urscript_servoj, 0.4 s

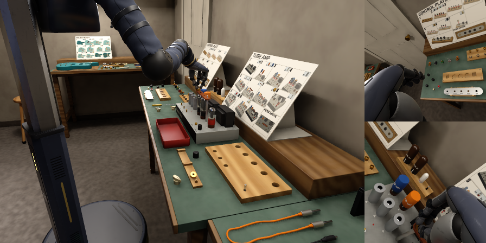R joints 10 36 -31 109 8 -64 44, 519 -225 184, 11 0 -99, 99 -6 11, 0, tips 12 38 122, 23 47 122, 5 58 125, -10 42 56, -22 42 51. L joints 33 74 -18 129 63 -84 43, 458 331 454, 0 0 -100, -100 0 0, 96, tips 15 12 123, 21 -106 124, 4 -106 125, -13 -107 122, -28 -104 102. Torso joints 930. Base. Camera -291 -955 450, 64 66 -38, 72 -70 0
servoj([0.1829, 0.6200, -0.5417, 1.8950, 0.1332, -1.1180, 0.7723]) # right
rq_move(255) # right
set_thumb([0.012, 0.038, 0.122]) # right
set_index([0.023, 0.047, 0.122]) # right
set_middle([0.005, 0.058, 0.125]) # right
set_ring([-0.010, 0.042, 0.056]) # right
set_little([-0.022, 0.042, 0.051]) # right
servoj([0.5725, 1.2841, -0.3098, 2.2563, 1.1047, -1.4698, 0.7442]) # left
rq_move(0) # left
set_thumb([0.015, 0.012, 0.123]) # left
set_index([0.021, -0.106, 0.124]) # left
set_middle([0.004, -0.106, 0.125]) # left
set_ring([-0.013, -0.107, 0.122]) # left
set_little([-0.028, -0.104, 0.102]) # left
set_torso([0.930])
set_base([0.000, 0.000, 0.0000])

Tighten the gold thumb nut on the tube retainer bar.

servoj([0.1701, 0.4586, -0.5062, 1.8711, -0.1276, -1.3459, 0.9894]) # right
set_thumb([0.018, 0.060, 0.112]) # right
set_index([0.020, 0.041, 0.119]) # right
set_middle([0.005, 0.043, 0.118]) # right
set_ring([-0.010, 0.044, 0.056]) # right
set_little([-0.021, 0.042, 0.051]) # right
servoj([0.5860, 1.2721, -0.3171, 2.2594, 1.0989, -1.4848, 0.7477]) # left
set_base([0.000, 0.000, -0.0003])
